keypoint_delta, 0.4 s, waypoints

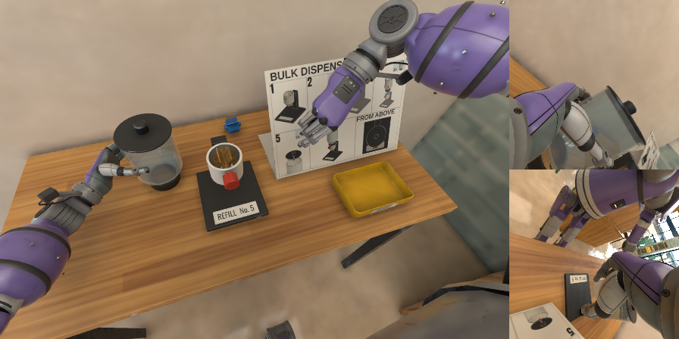R 117 355 351, -40 89 21, -46 0 -89, 33, tips 15 14 124, 15 80 125, 6 44 74, -10 40 66. L -282 437 365, 93 -5 37, 37 1 -93, 96, tips 15 14 122, 21 -112 121, 4 -113 121, -12 -113 118. Base. Head -22 55. Camera 1375, 0 82 58, 100 0 0

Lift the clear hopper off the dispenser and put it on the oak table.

R500500500502500503498500495t500500500i500500500m500500500r500499500 L501507499499501502498501502t501478504i500516505m501509502r500504502 B500500500
